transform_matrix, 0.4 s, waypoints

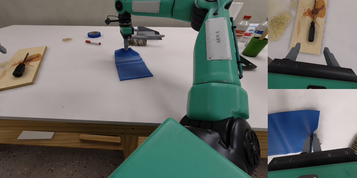R 636 -465 45, 0 0 -100, 88 -48 0, 6. L 719 76 152, 50 -16 -85, -31 -95 0, 70. Camera 117 -57 306, 54 -50 -68, -67 -74 0
right matrix: 0.476 0.879 -0.003 0.636 0.879 -0.476 0.002 -0.465 0.001 -0.003 -1.000 0.045; gripper: 0.006
left matrix: 0.808 -0.306 0.503 0.719 -0.261 -0.952 -0.159 0.076 0.527 -0.003 -0.850 0.152; gripper: 0.070

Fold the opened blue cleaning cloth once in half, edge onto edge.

right matrix: 0.479 0.878 -0.009 0.608 0.878 -0.479 0.005 -0.452 0.000 -0.011 -1.000 0.075
left matrix: 0.807 -0.306 0.505 0.718 -0.260 -0.952 -0.161 0.077 0.530 -0.001 -0.848 0.152
